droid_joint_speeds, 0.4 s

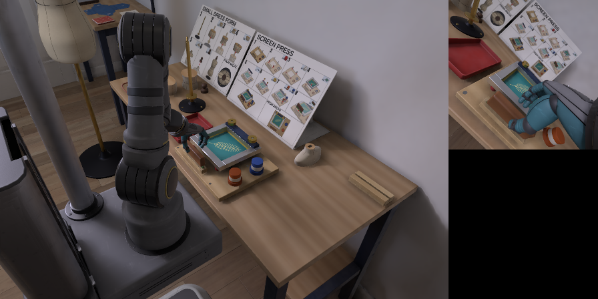R joints -41 17 19 138 90 -36 -40, 306 259 85, 3 4 -100, 100 1 3, 35, tips 12 16 105, 18 63 105, 4 63 105. Torso joints 531. Base. Camera -81 -477 762, 43 63 -64, 82 -57 0

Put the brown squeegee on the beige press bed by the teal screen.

[0.11, -0.62, 0.09, -0.08, 1.08, -0.06, -1.17, 0.39, 0.000, -0.014, 0.000, 0.000, 0.013, 0.000, 0.000, 0.014, 0.000, 0.000, 0.000, 0.000, 0.000]
